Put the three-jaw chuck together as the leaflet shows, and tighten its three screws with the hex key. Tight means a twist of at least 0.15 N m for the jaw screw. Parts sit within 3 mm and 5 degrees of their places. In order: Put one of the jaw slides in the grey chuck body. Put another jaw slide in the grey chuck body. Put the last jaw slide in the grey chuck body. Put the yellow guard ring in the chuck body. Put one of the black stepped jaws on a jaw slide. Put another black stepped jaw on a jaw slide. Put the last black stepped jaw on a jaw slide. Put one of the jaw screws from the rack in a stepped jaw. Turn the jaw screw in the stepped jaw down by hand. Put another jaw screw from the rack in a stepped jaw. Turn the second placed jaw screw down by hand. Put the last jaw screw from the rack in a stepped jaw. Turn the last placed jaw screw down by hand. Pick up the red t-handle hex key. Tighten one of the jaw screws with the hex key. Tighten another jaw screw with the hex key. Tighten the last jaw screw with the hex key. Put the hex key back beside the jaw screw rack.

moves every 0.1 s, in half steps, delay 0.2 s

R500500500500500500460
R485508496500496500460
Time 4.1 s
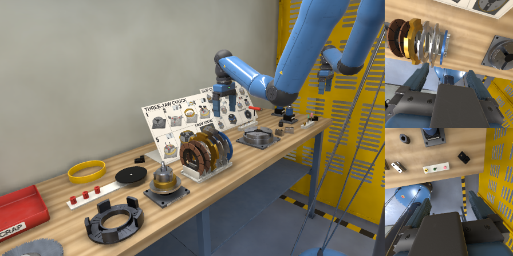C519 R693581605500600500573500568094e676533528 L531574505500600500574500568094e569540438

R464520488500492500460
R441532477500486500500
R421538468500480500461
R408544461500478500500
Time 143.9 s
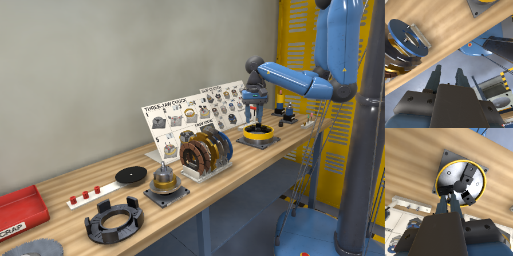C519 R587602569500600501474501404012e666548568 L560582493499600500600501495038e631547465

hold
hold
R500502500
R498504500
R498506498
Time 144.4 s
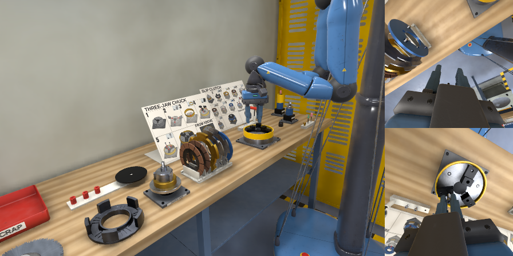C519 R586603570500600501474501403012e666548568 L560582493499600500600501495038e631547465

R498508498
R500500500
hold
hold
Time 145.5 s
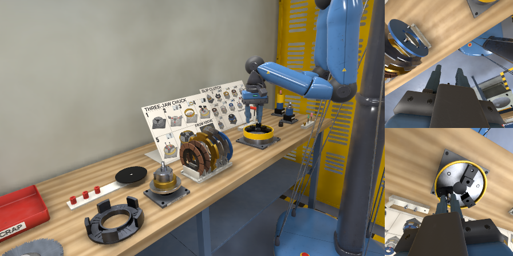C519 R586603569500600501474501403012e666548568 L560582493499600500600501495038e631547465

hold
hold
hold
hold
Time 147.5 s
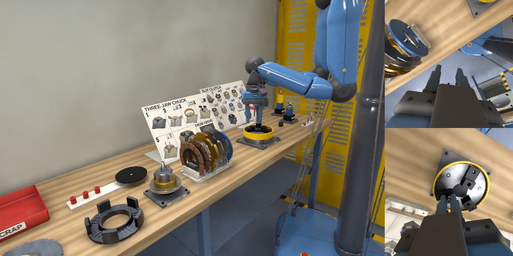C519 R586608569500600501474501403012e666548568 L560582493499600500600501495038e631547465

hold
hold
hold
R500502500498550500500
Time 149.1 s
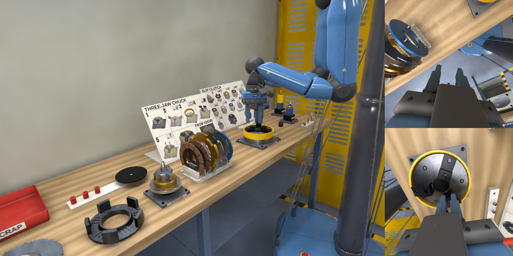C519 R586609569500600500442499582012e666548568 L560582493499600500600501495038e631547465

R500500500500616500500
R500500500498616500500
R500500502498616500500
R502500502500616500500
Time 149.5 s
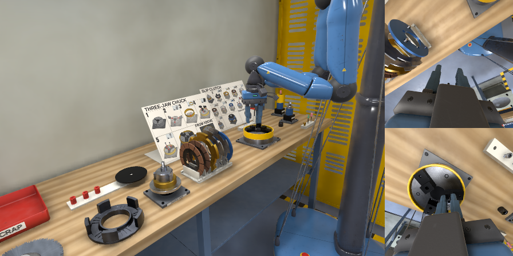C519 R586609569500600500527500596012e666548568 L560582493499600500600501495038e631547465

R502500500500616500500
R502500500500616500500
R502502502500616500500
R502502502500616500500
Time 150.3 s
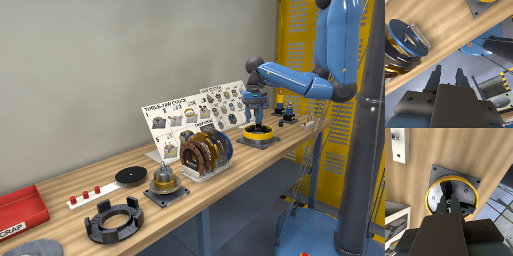C519 R586609570500600500583500444012e666548568 L560582492499600500600501495038e631547465

R502502500500608500500
R500502502500566500500
R500502502500522500500
R500502502500504500500
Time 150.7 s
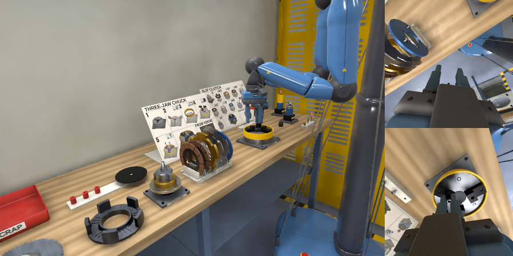C519 R586609569500600500527500404012e666548568 L560582492499600500600501495038e631547465

hold
R500502502500498500514
R500502502500492500507
R500502502500480500500
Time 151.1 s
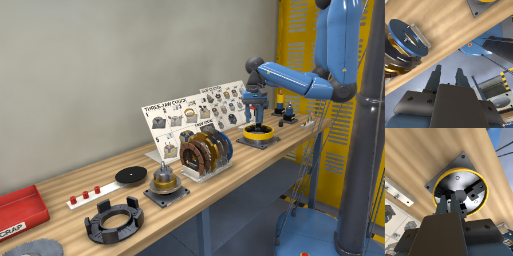C519 R586609569500600500522500403012e666548568 L560582492499600500600501495038e631547465

R500500500500450500500
R500498498500422500500
R500498498500402500500
R500498498500388500500
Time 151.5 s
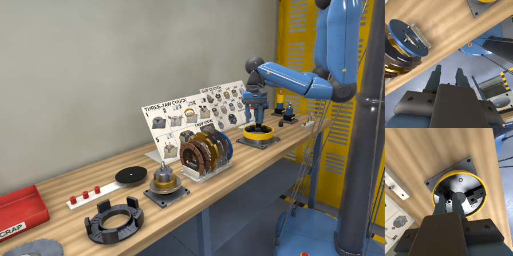C519 R586609569500600500548500412019e666548568 L560582493499600500600501495038e631547465

R498498498500384500500
R498496500500384500500
R500498502500384500500
R500500502500382500500
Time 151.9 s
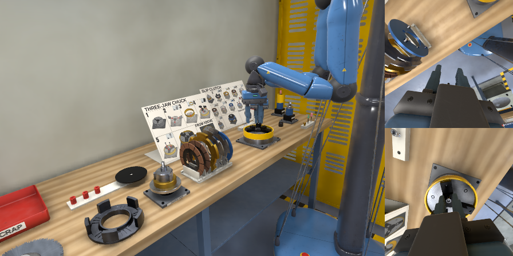C519 R586609569500600500597500478019e666548568 L560582493499600500600501495038e631547465

R498500500500382500500
R498500498500384500500
R500500498500384500500
R500500500500384500500
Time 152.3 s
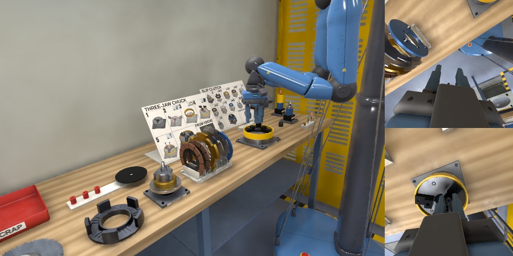C519 R586609569500600500571500571019e666548568 L560582493499600500600501495038e631547465

R500500500500382500500
R500500500500382500500
R500500500500384500500
R500500500500384500500
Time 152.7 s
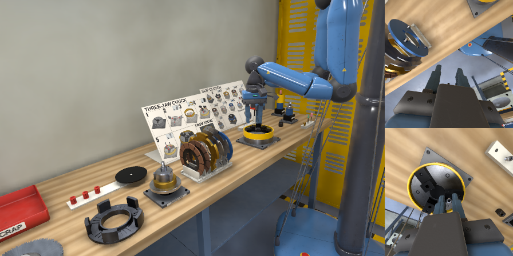C519 R586609569500600500489500599019e666548568 L560582493499600500600501495038e631547465

R500498500500384500500
R500498502502384500500
R500498500502382500500
R502500498500382500500
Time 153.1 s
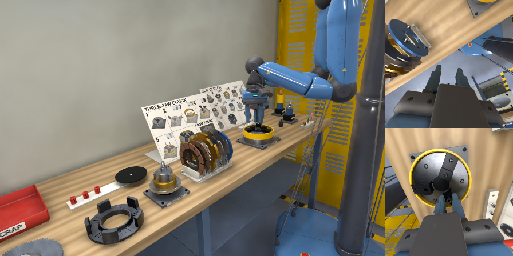C519 R586609569500600500422500563019e666548568 L560582493499600500600501495038e631547465

R500500500500384500500
R500500500500384500500
R500500500500384500500
R500500500500384500500
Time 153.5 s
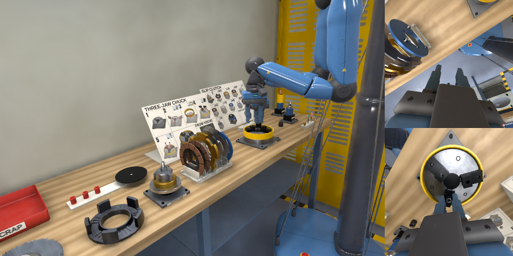C519 R586609569500600500402500478019e666548568 L560582493499600500600501495038e631547465

R500500500500382500500
R500500500500390500500
R500500500500434500500
R500498500500478500500
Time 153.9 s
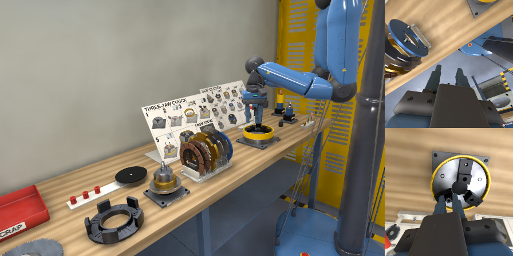C519 R586609569500600500456500410019e666548568 L560582493499600500600501495038e631547465

hold
R500500500
R500500500500502500481
R500500500500510500500
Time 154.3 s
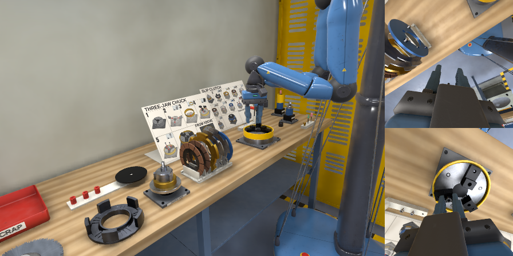C519 R586609569500600500474500403019e666548568 L560582493499600500600501495038e631547465

R500500500500522500500
R500500500500548500500
R500500500500574500500
R500500500500596500500
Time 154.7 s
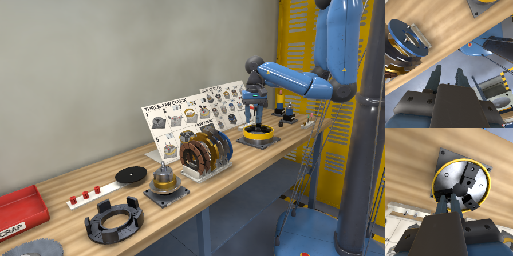C519 R586609569500600500455500411012e666548568 L560582493499600500600501495038e631547465

R500500500500610500500
R500500500500616500500
R500500500500618500500
R500500500500616500500
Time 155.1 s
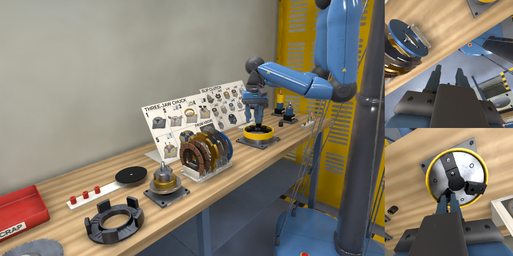C519 R586609569500600500408500460012e666548568 L560582493499600500600501495038e631547465

R500498500500616500500
R500498500500616500500
R500500500500618500500
R500500500500618500500
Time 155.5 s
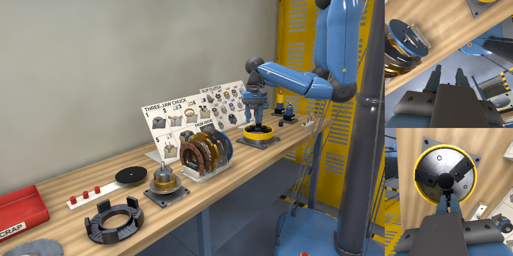C519 R586609569500600500411500546012e666548568 L560582493499600500600501495038e631547465

R500500500500616500500
R500500500500616500500
R498500500500618500500
R498500500500618502500
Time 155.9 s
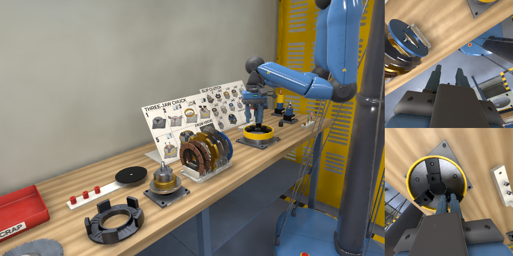C519 R586609569500600500481500598012e666548568 L560582492499600500600501495038e631547465

R498498500500616502500
R498498500500616500500
R498498500500618500500
R498498500500618502500
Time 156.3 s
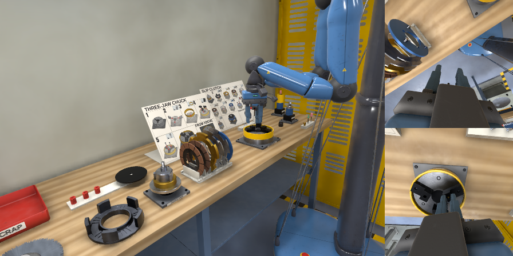C519 R586609569500600500565500576012e666548568 L560582492499600500600501495038e631547465

R498498500500616502500
R498498500500616502500
R498498500500616502500
R500498500500616500500
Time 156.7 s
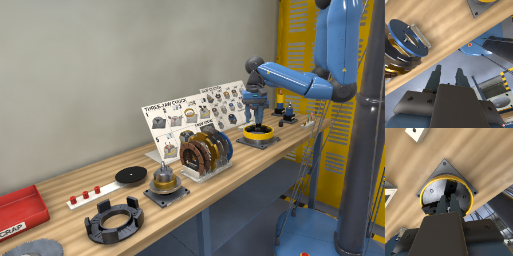C519 R586609569500600500600500497012e666548568 L560582493499600500600501495038e631547465

R500498500500618500500
R500498500500618500500
R500498500502608500500
R500498500502566500500
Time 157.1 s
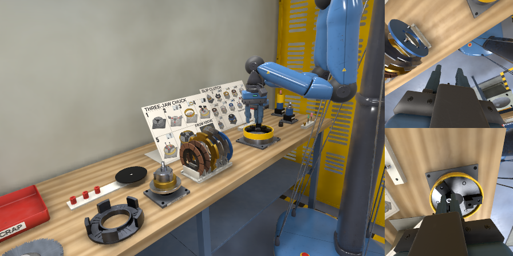C519 R586609569500600500559500420012e666548568 L560582493499600500600501495038e631547465

R500498500500522500500
hold
hold
hold
